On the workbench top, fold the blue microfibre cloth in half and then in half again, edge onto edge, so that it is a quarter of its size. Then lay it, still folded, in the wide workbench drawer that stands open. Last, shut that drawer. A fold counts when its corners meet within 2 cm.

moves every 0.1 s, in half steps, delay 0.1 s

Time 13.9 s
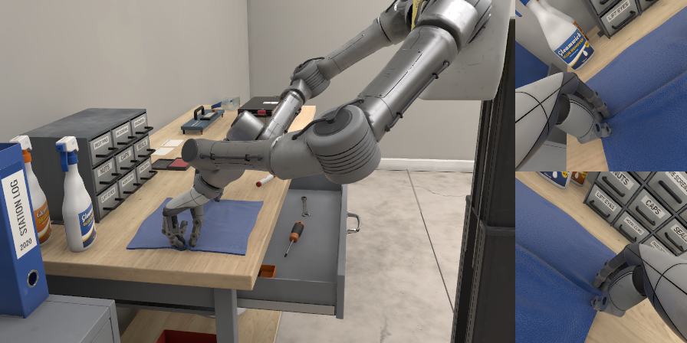C519 R460632584500600500401500513010t516536635i526562636m507563635r489544571e540557649 L451632514500600500599500487006t516463635i526441636m507440636r489456571e532556447

Rt501505500i500494500m500495500 Lt501493499i500507499m499506499
Rt501506500i500494500m500495500 Lt501492499i500508498m500506499
Rt501507499i499493499m500495500 Lt501496499m500506500
Rt501504499i499492498m500494499 Li499503499
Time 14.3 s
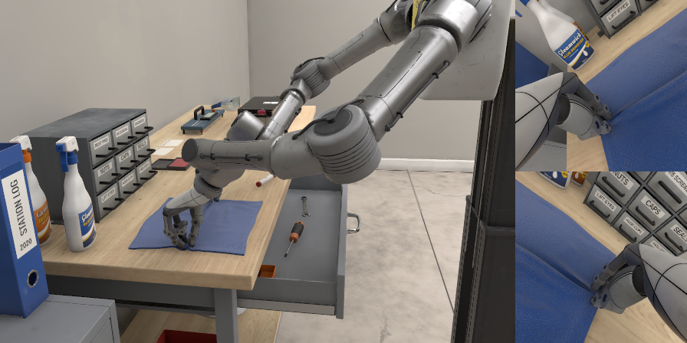C519 R460632584500600500401500513004t516537636i526557636m507559636r489544571e540557649 L451632514500600500599500487001t516462636i527445636m507445636r489456571e532556447

Rt501503499m500493499 Lt501489497i498505498m499503498
Ri499498499 Lt503477493i496510496m499508495r500500498
Rt501511497i498496499m499496498 Lt504467487i495515494m499512492r500500497
Rt503523493i497491497m498492495r500500497 Lt504465485i494516493m499514492r500500497
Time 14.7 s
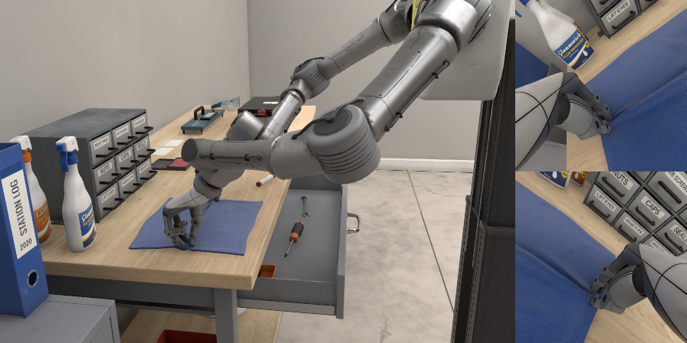C519 R460632584500600500401500513003t516536635i526556636m508556636r489544571e540557649 L451632514500600500599500487000t517460636i527445636m508445636r489456570e532556447

Rt504532487i496485494m498488492 L503504501t504466485i494516493r500500497
Rt504534486i496485493m499486492r500500497 Lt504466485i495517493m497515492r500500497
Rt504533486r500500497 Lt504466485r500500497
Rt504533486i494486494m498486493r500500497 Lt504466485m502511493r500500497
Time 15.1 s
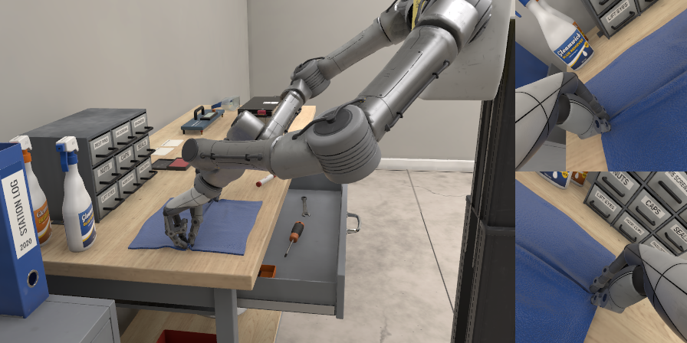C519 R460632584500600500401500513000t516539635i528552635m509555635r489544568e540557649 L451632514500600500599500487000t517459635i521444636m505448635r489456566e532556447

Rt504533486r500500497 Lt504466485i499519492m500512493r500499497
Rt504533486r500500497 L502504499t504467485m499512493r500499497
Rt504532486i495485493r500501497 Lt504466485r500499497
Rt504531486r500501497 Lt504466485i494515493
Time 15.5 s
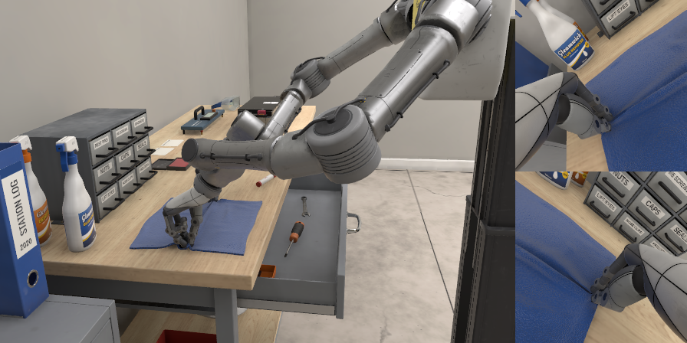C519 R460631584500600500401500512000t517541635i526553635m506553635r489544564e540557649 L451632514500600500599500487000t517459635i528448635m506447635r489455562e532556447

Rt504531486m499488493 Lt504466485i493514494r500499498
Rt504531486r500501498 Lt504466485r499498499
Rt504531486i494487494 Lt504466485
Rt504531486r500501499 Lt504466485i495515493
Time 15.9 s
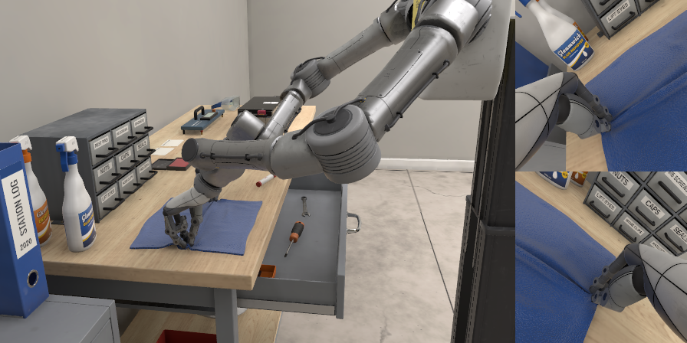C519 R460631584500600500401500513000t517541635i525552635m509553635r489545561e539557649 L451632514500600500599500487000t517459635i526447635m505446635r489453560e532556447

Rt504531486r499501499 Lt504466485
Rt503529487i497485493 Lt504466485
Rt503527488 Lt504466485
Rt503527488 Lt504466485
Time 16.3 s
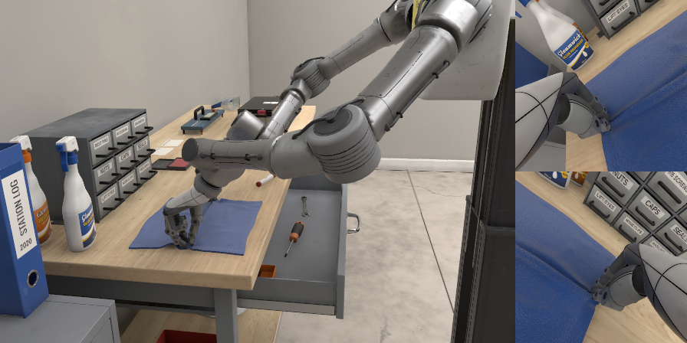C519 R460631584500600500401500513000t518546634i526551635m508552634r488546560e540557649 L451632514500600500599500487000t517459635i523446636m505447635r488453560e532556447

Rt503527488i495487494m497489494 Lt504466485
Rt503527488 Lt504466485
Rt503527488 Lt504466485
Rt503524488i494484493 Lt504467485
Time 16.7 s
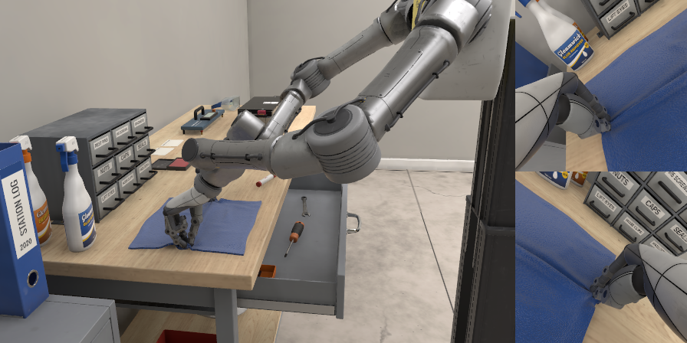C519 R460631584500600500401500512000t518549633i526554636m505545631r488546560e540557649 L451631514500600500599500487000t517459635i523446636m505447635r488453560e532556447

Rt503524488 Lt504467485
R501504504t502524488 L501504497t504467485
R496492501t502523489i492486494 L497492499t504466485
R493478503t502523488i492487494 L491478499t504466485
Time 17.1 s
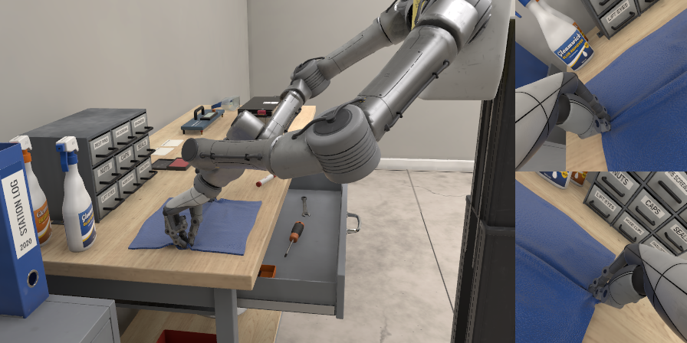C519 R460631584500600500401500513000t518549633i529552635m505545631r488546560e539557649 L451631514500600500599500487000t517459635i522446636m505447635r488453560e532556447

R484458504t502523488 L484458502t504467485e486488503
R479442506t502523489 L480442503t504469486e482482504
R477428507t502523489 L477428507t504469486
R474422505t502523488i494485493e475452501 L472420506t504469486
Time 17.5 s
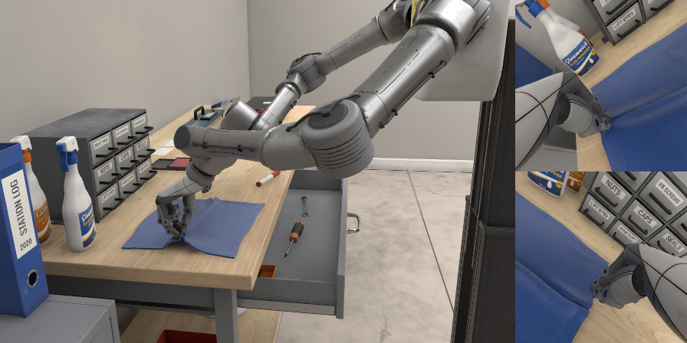C519 R454618585500600500401500513000t518549633i527553635m505544630r488546560e536551651 L446618515500600500599500487000t517457635i522448635m505446635r488453560e529551446

R470420505t502524488e475450501 L472420506t504469486
R470422505t501511496i498493497m501504502r501500502e476452498 L470422505t504469486
R470422505t501516494i502490496m501504502r501499502e477452496 L470422505t504469486
R472424506t503513495i503492497m501505502r500500501e479454495 L470422505t504469486
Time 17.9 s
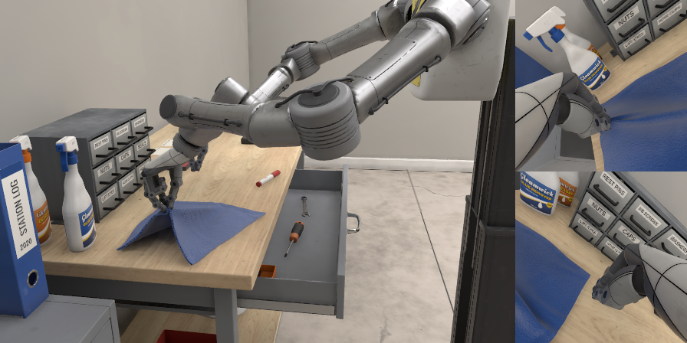C519 R448604586500600500401500513000t518549633i525557636m506546631r489546561e531540651 L440604515500600500599500487000t517457635i522447635m505446635r488453560e524544447

R477434507t501505498i499494498m500504502r500501497e483462494 L477434507t504469486
R482446504t500499500i499497499m500506503r500501497e484470491 L483446506t504469486
R489460504t499496500i499498499m500506503r500500501 L489460504t504469486
R493472505r500498504 L493472503t504469486
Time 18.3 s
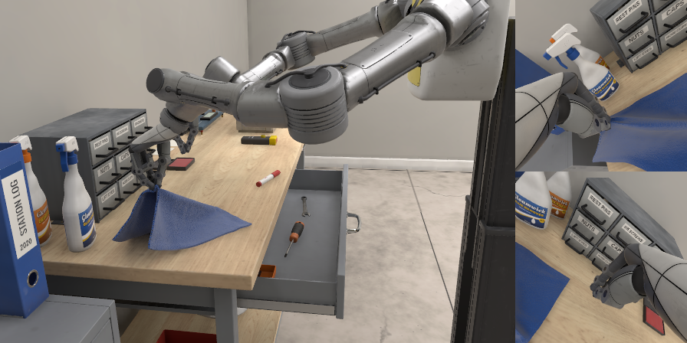C519 R444592587500600500401500513000t518549633i527557636m506548632r489546560e529533651 L435592516500600500599500487000t517457635i522447635m505446635r488453560e520538448

R497484503t500498500r500498505 L496484501t504469486
Lt504469486
R503498501m500506503r500500502 Lt504469486
Rt500498500r500500501 Lt504469486
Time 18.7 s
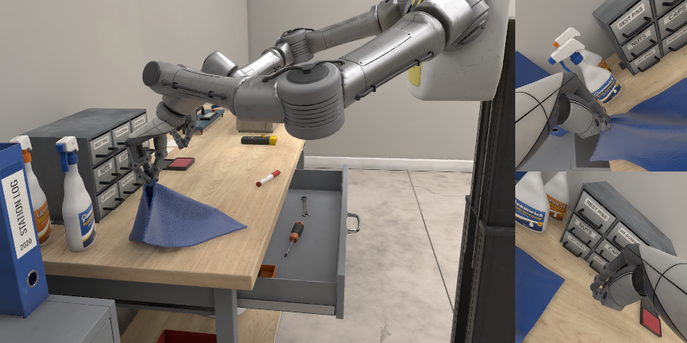C519 R443591587500600500401500513000t518548632i527557636m506548632r489545564e528532651 L434591516500600500599500487000t517457635i522447635m505446635r488453560e520537448

Lt504469486
Lt504469486
Lt504469486
Rm500505503 Lt504469486
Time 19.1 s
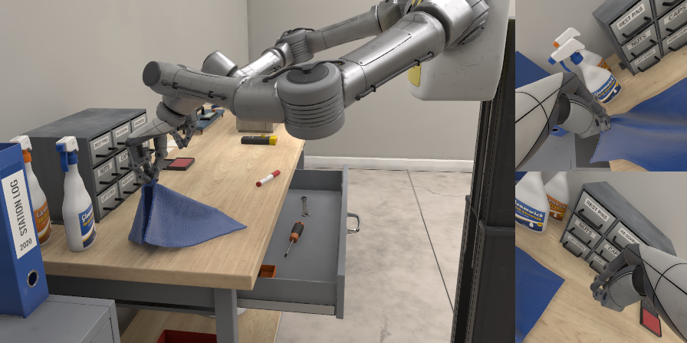C519 R443591587500600500401500513000t518548632i527557636m506549632r489545565e528532651 L434591516500600500599500487000t517457635i522447635m505446635r488453560e520537448

Lt504469486
Lt504469486
Rt500498500 Lt504469486
Rm499505502 Lt504469486
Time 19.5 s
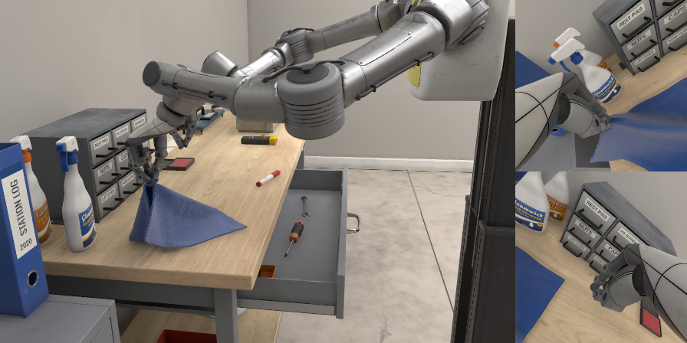C519 R443591587500600500401500513000t518548632i527557636m506550633r489545565e528532651 L434591516500600500599500487000t517457635i522447635m505446635r488453560e520537448

Lt504469486
Lt504469486
Rm500501501 Lt504469486
Lt504469486
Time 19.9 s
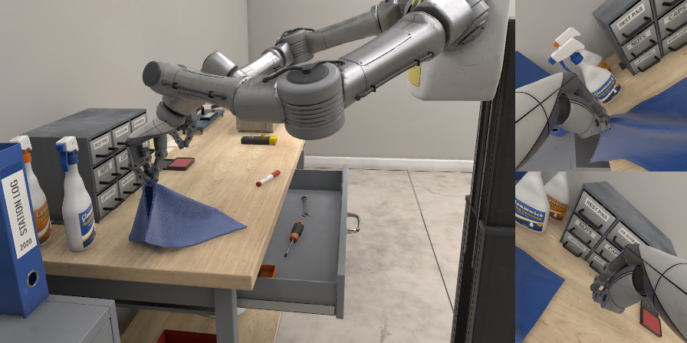C519 R443591587500600500401500513000t518546632i526556636m505554635r489545565e528532651 L434591516500600500599500487000t517457635i522447635m505446635r488453560e520537448

Rm501499500 Lt504469486
Rt500501500 Lt504469486
Lt504469486
Ri499498499 Lt504469486
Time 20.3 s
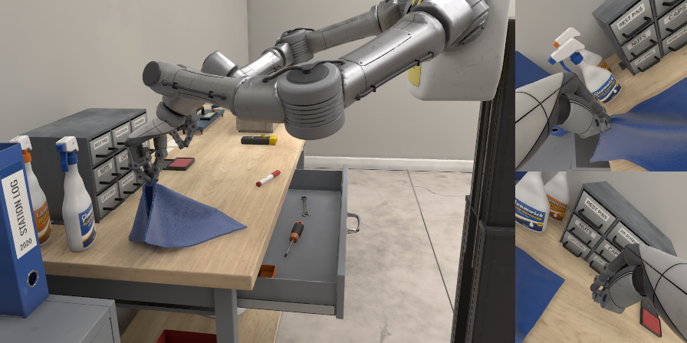C519 R443591587500600500401500513000t518546632i526556636m506554635r489545565e528532651 L434591516500600500599500487000t517457635i522447635m505446635r488453560e520537448

Lt504469486
Rm501499499 Lt504469486
Lt504469486
Lt504469486
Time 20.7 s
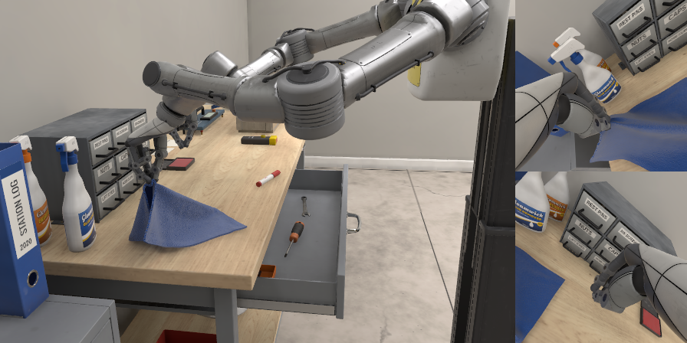C519 R443591587500600500401500513000t518545632i526556635m507554634r489545565e528532651 L434591516500600500599500487000t517457635i522447635m505446635r488453560e520537448

Rm500499500 Lt504469486
Rt500502500 Lt504469486
Lt504469486
Lt504469486
Lt504469486
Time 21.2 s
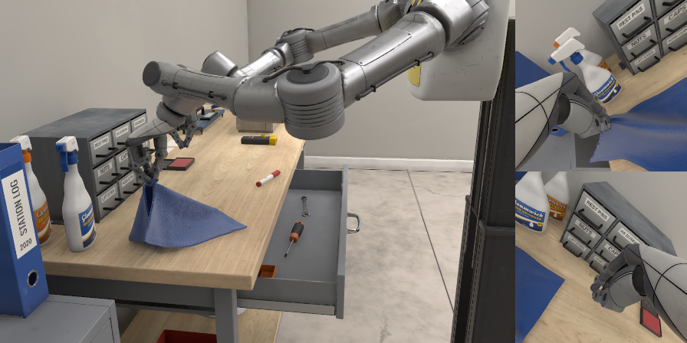C519 R443591587500600500401500513000t518546633i526556636m507554635r489545565e528532651 L434591516500600500599500487000t517457635i522447635m505446635r488453560e520537448

Lt504469486
R504498500 Lt504469486
R507506495500504500500t499496501i500503501m500504501r500500502 Lt504469486
R512514487500506500500t497484501i501515501m500517501r500499504 Lt504469486
R518522478500510500500t496475501i501519501m500522501r500499506 Lt504469486
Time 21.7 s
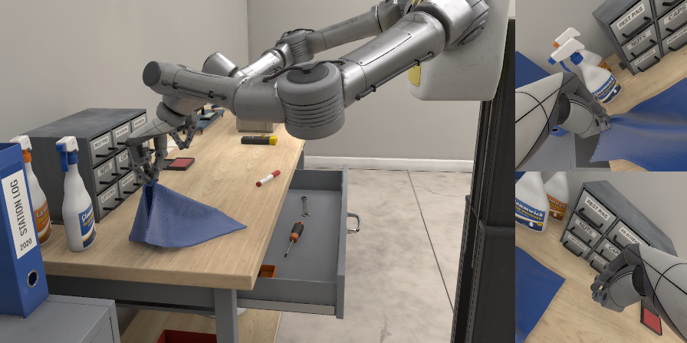C519 R444593585500600500401500515001t517542633i526560636m507559636r489544567e528534650 L434591516500600500599500487000t517457635i522447635m505446635r488453560e520537448

R519530471500514500500t496478500i500518500m500517499 Lt504469486
R525538463500518500500t498487500i499513499m500513499 Lt504469486
R530544459501520502500 Lt504469486
R531548457501522502500t500499500e499534445 Lt504469486
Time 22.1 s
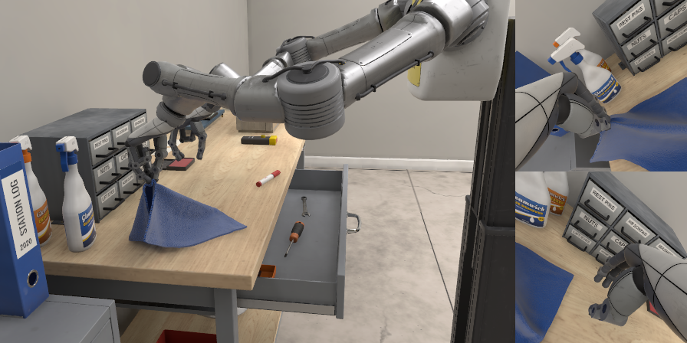C519 R448601578500600500404500527043t514520634i526579636m507579635r489544571e528541642 L434591516500600500599500487000t517457635i522447635m505446635r488453560e520537448

R529548457500522500500t500501500 Lt504469486
R529548457500522500500 Lt504469486
R529550457500520500500 Lt504469486
R528552460500518500500 Lt504469486
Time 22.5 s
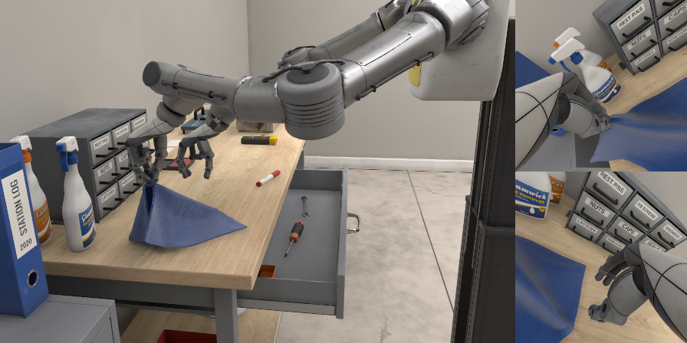C519 R454611568500600499409500542043t514521634i526581636m507581635r489544571e529548631 L434591516500600500599500487000t517457635i522447635m505446635r488453560e520537448

R524556468500516500500 Lt504469486
R516562479501512502500 Lt504469486
R510566492e513526461 Lt504469486
R506556500 Lt504469486
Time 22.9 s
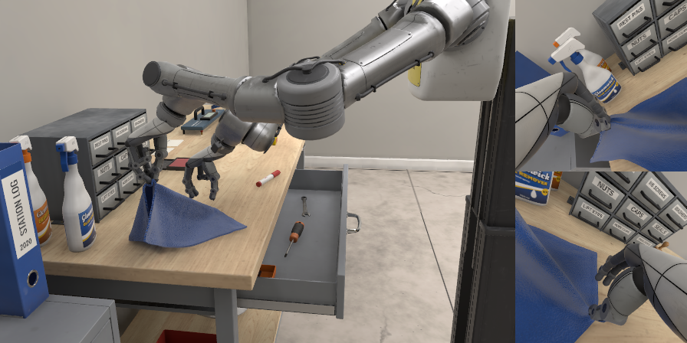C519 R457625563500600500413500550043t514521634i526581636m507581635r489544571e532555621 L434591516500600500599500487000t517457635i522447635m505446635r488453560e520537449

R503540503 Lt504469486
R503528501 Lt504469486
R503518501 Lt504469486
R503510503 Lt504469486
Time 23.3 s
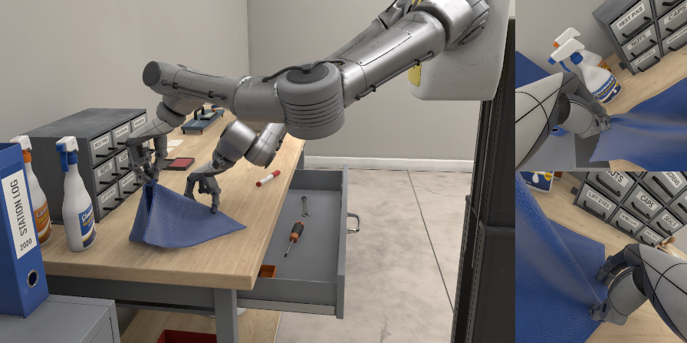C519 R457632563500600500413500550043t514521634i526580635m507581635r489544571e534558618 L434591516500600500599500487000t517457635i522447635m505446635r488453560e520537449

Lt504469486
Rm500500501 Lt504469486
Lt504469486
Rt500500501 Lt504469486
Lt504469486
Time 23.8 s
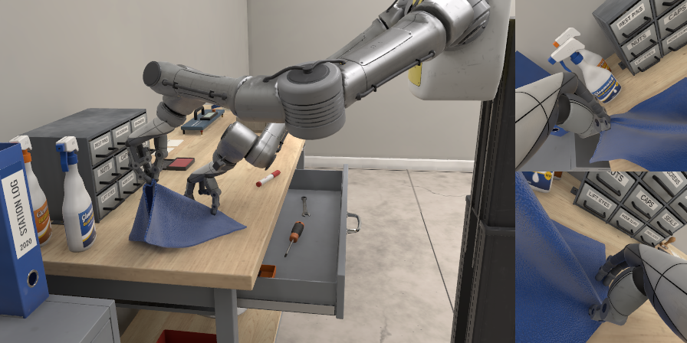C519 R457632563499600500413499550043t514521634i526580635m507580635r489544571e534558618 L434591516500600500599500487000t517457635i522447635m505446635r488453560e520537449

Lt504469486
Rt500502500i500497500m500498500 Lt504469486
Rt501506500i500495500m500495500 Lt504469486
R505502502 Lt504469486
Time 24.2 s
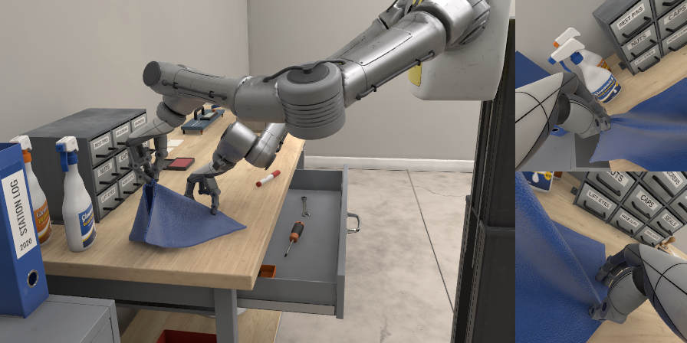C519 R457632563499600500413499550041t514522635i526579635m507579635r489544571e534558618 L434591516500600500599500487000t517457635i522447635m505446635r488453560e520537449

Rt501506500i500495500m500495500 Lt504469486
Rt501506500i500495500m500495500 Lt504469486
Rt501506500i500495500 Lt504469486
Rt501506500i500495500m500495500 Lt504469486
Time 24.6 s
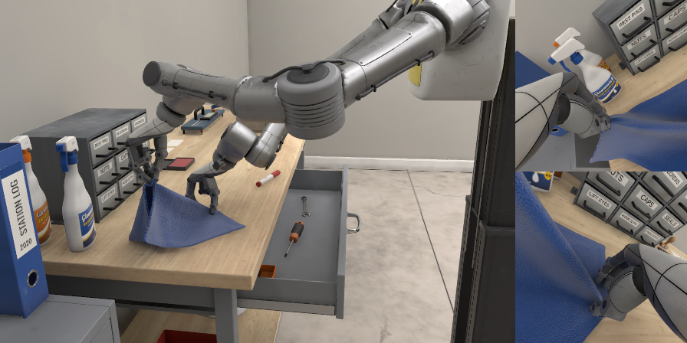C519 R457632563499600500413500550028t515528635i526573636m507573635r489544571e534558619 L434591516500600500599500487000t517457635i522447635m505446635r488453560e520537449

Rt501506500i500494500m500496501 Lt504469486
Rt501506500i500494500m500496501 Lt504469486
Rt501506500i500494500m500495500 Lt504469486
R503504501t501506500i500494500m500494500 Lt504469486
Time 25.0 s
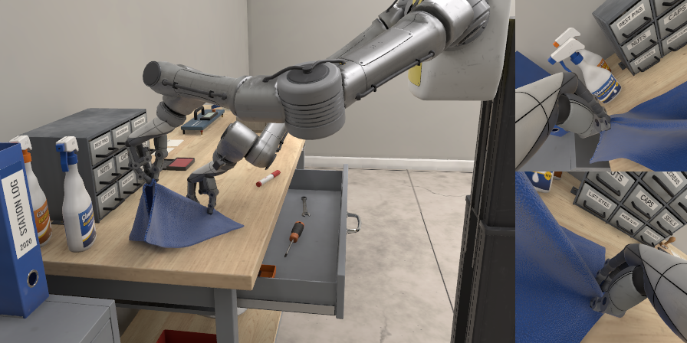C519 R457632563499600500413500550017t516534635i526567636m507568636r489544571e534558619 L434591516500600500599500487000t517457635i522447635m505446635r488453560e520537449

Rt501506500i500494500m500494500 Lt504469486
Rt501507500i500493500m500495500 Lt504469486
Rt501508499i500493499m500494499 Lt504469486
Rt501508499i499492499m500494499 Lt504469486
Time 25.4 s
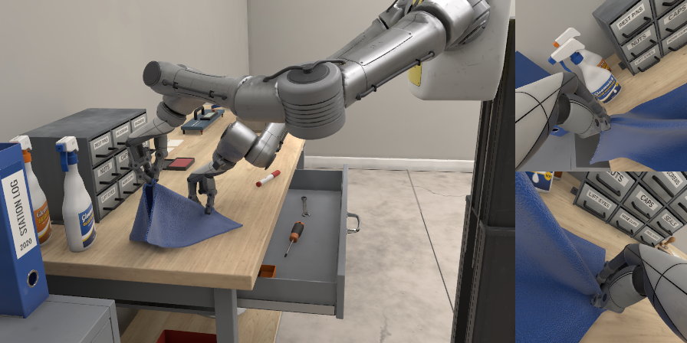C519 R457632563499600500413500550007t516538636i527561636m507562636r489544571e534558618 L434591516500600500599500487000t517457635i522447635m505446635r488453560e520537449

Rt501504499i499492499m500494500 Lt504469486
Ri499497499m500494499 Lt504469486
Rt501510497i499495498m500497498 Lt504469486
Rt503522493i497490496m499492495r500500498 Lt504469486
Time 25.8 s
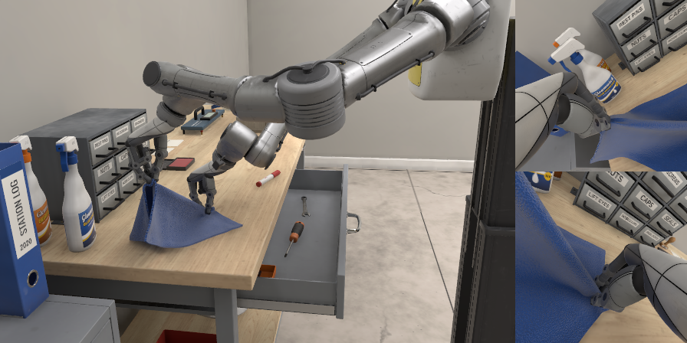C519 R457632563499600500413499550005t516537636i526559636m507559636r489544571e534558618 L434591516500600500599500487000t517457635i522447635m505446635r488453560e520537449

Rt504532488i496485494m499488493r500500497 Lt504469486
Rt504535485i495482492m499485492r500500497 Lt504469486
Rt504533486i496483493r500500497 Lt504469486
Rt504532486r500500497 Lt504469486
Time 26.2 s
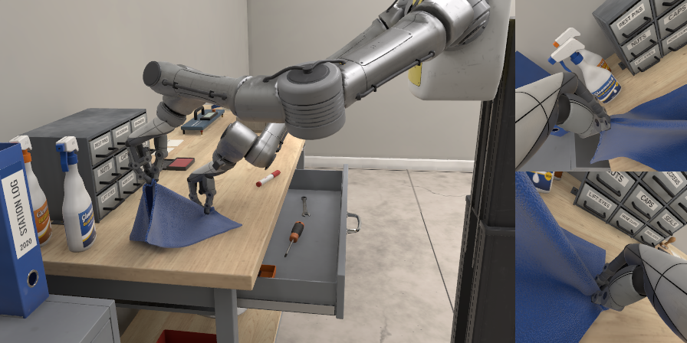C519 R457632563499600500413499550002t517541635i526559636m509559635r489544568e534558618 L434591516500600500599500487000t517457635i522447635m505446635r488453560e520537449

Rt504532486m497486493r500500497 Lt504469486
Rt504532486r500501497 Lt504469486
Rt504532486r500501497 Lt504469486
Rt504532486r500501497 Lt504469486
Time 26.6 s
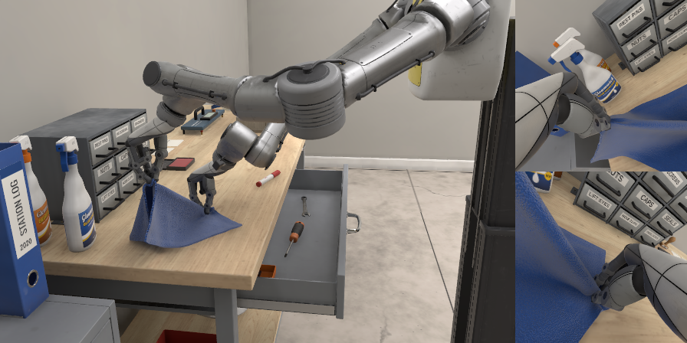C519 R457632563499600500413500550001t517541635i528558636m507559636r489545564e534558618 L434591516500600500599500487000t517457635i522447635m505446635r488453560e520537449

Rt504532486r500501497 Lt504469486
Rt504532486 Lt504469486
Rt504532486r500501498 Lt504469486
Rt504532486r500501499 Lt504469486
Rt504532486 Lt504469486
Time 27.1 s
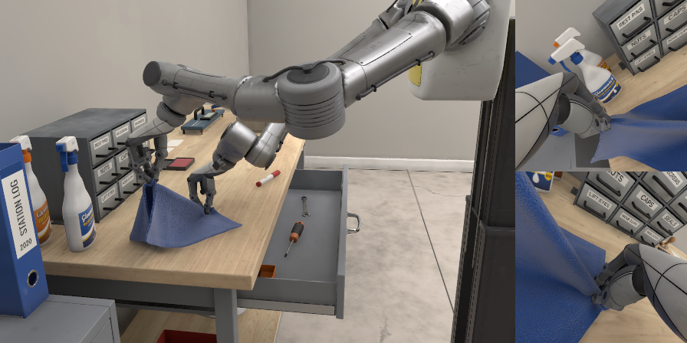C519 R457632563499600500413500550001t517541635i528558636m506559636r489546560e534558618 L434591516500600500599500487000t517457635i522447635m505446635r488453560e520537449

Rt504532486 Lt504469486
Rt504532486 Lt504469486
Rt504532486 Lt504469486
Rt504532486 Lt504469486
Rt504532486 Lt504469486
Rt504532486 Lt504469486
Rt504532486 Lt504469486
R504500505t504532486 Lt504469486
R501494508500498500500t504532486 Lt504469486
R497484514500494500500t504532486 Lt504469486
R492470520500492500500t504532486 Lt504469486
